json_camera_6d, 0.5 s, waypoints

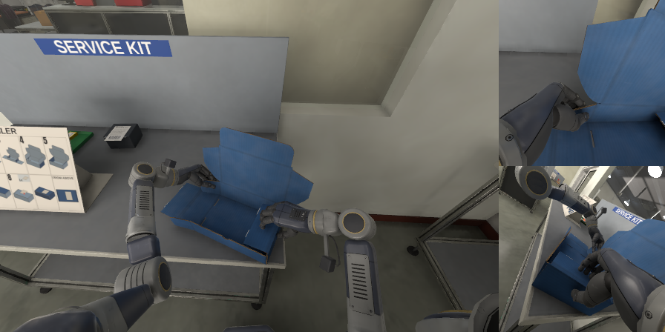R 68 190 592, -33 54 77, -84 -54 1, 40, tips 15 20 124, 21 74 125, 4 75 125, -12 71 121, -28 73 110. L -136 72 741, 74 60 31, -25 68 -69, 0, tips 17 -43 123, 22 -55 125, 4 -54 124, -13 -52 121, -28 -51 109. Base. Camera 1475, 0 -71 -71
{"right": {"position": [0.068, 0.190, 0.592], "rotation": [-0.422, 0.649, -0.633, -0.843, -0.537, 0.011], "gripper": 0.040, "thumb": [0.015, 0.020, 0.124], "index": [0.021, 0.074, 0.125], "middle": [0.004, 0.075, 0.125], "ring": [-0.012, 0.071, 0.121], "little": [-0.028, 0.073, 0.110]}, "left": {"position": [-0.136, 0.072, 0.741], "rotation": [0.625, -0.430, -0.652, -0.253, 0.678, -0.690], "gripper": 0.000, "thumb": [0.017, -0.043, 0.123], "index": [0.022, -0.055, 0.125], "middle": [0.004, -0.054, 0.124], "ring": [-0.013, -0.052, 0.121], "little": [-0.028, -0.051, 0.109]}, "base": [0.000, 0.000, 0.000]}

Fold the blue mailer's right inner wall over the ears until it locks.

{"right": {"position": [0.066, 0.200, 0.601], "rotation": [-0.419, 0.644, -0.640, -0.891, -0.426, 0.155], "gripper": 0.031, "thumb": [0.015, 0.027, 0.123], "index": [0.021, 0.071, 0.125], "middle": [0.004, 0.074, 0.125], "ring": [-0.012, 0.070, 0.121], "little": [-0.028, 0.072, 0.110]}, "left": {"position": [-0.137, 0.079, 0.745], "rotation": [0.628, -0.436, -0.645, -0.254, 0.668, -0.699], "gripper": 0.000, "thumb": [0.012, -0.071, 0.108], "index": [0.019, -0.035, 0.116], "middle": [0.004, -0.047, 0.121], "ring": [-0.012, -0.049, 0.120], "little": [-0.026, -0.050, 0.108]}, "base": [0.000, 0.000, 0.000]}
